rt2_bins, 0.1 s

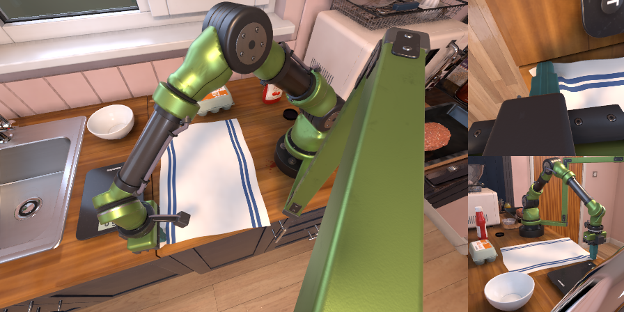R 240 421 14, 0 1 -100, 66 -76 -1, 0. Camera 15 436 537, 28 -51 -81, -88 -47 0

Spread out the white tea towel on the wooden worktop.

0 128 128 130 128 128 127 246
